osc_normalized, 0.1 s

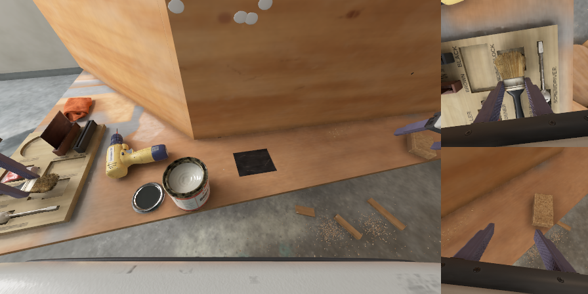R 463 -637 1009, 52 -33 -79, -58 -81 -4, 86. L 321 553 969, -1 0 -100, -98 -21 1, 45. Base. Head 0 51. Camera 146 0 1363, 62 0 -78, 0 -100 0

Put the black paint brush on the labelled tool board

[0.006, -0.148, -0.036, -0.044, -0.034, -0.009, -0.35, 0.000, 0.000, 0.000, 0.000, 0.000, 0.000, 0.46, 0.000, 0.000, 0.000, 0.000, 0.000]
